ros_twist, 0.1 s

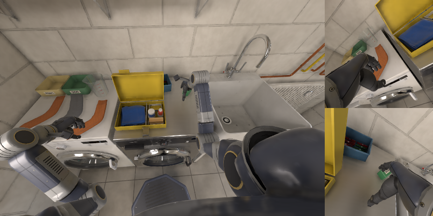R 578 -314 90, 5 12 -99, 93 -37 0, 96, tips 15 -12 123, 23 106 124, 6 106 125, -10 40 66, -21 39 60. L 454 290 114, 9 -2 -100, -98 18 -9, 36, tips 15 -21 124, 21 -72 125, 4 -72 125, -12 -73 122, -28 -75 109. Base. Head -17 51. Camera 106 -22 597, 60 -18 -78, -29 -96 0

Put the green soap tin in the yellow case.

right_twist: {linear: {x: 0.095, y: -0.096, z: 0.010}, angular: {x: -0.11, y: 0.10, z: -0.66}}
right_gripper: {position: 0.096}
right_thumb: {thumb_x: 0.000, thumb_y: 0.000, thumb_z: 0.000}
right_index: {index_x: 0.000, index_y: 0.000, index_z: 0.000}
right_middle: {middle_x: 0.000, middle_y: 0.000, middle_z: 0.000}
right_ring: {ring_x: 0.000, ring_y: 0.000, ring_z: 0.000}
right_little: {little_x: 0.000, little_y: 0.000, little_z: 0.000}
left_twist: {linear: {x: 0.000, y: 0.000, z: 0.000}, angular: {x: 0.00, y: 0.00, z: 0.00}}
left_gripper: {position: 0.036}
left_thumb: {thumb_x: 0.000, thumb_y: 0.000, thumb_z: 0.000}
left_index: {index_x: 0.000, index_y: 0.000, index_z: 0.000}
left_middle: {middle_x: 0.000, middle_y: 0.000, middle_z: 0.000}
left_ring: {ring_x: 0.000, ring_y: 0.000, ring_z: 0.000}
left_little: {little_x: 0.000, little_y: 0.000, little_z: 0.000}
cmd_vel: {linear: {x: 0.000, y: 0.000}, angular: {z: 0.00}}
head: {pan: 0.00, tilt: 0.00}
